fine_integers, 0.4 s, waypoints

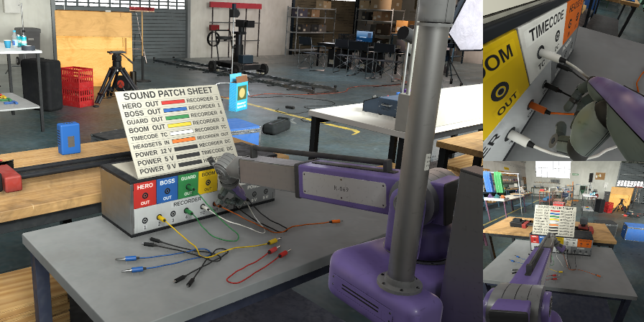R 844 63 69, 42 22 -88, 16 -97 -17, 5, tips 18 31 104, 18 65 105, 6 36 87, -9 31 79, -18 32 70. Base. Camera -682 967 751, 81 -51 -28, -53 -85 4
84440,6315,6874,-28581,-1744,-6667,519,1773,3069,10433,1799,6549,10499,637,3627,8690,-902,3135,7853,-1837,3209,7020,0,0,0

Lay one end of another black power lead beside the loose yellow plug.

75323,8628,8193,-29162,-3107,-7018,512,1774,2964,10434,1798,6519,10486,626,3645,8673,-912,3132,7820,-1809,3210,7061,-10,-1,-1
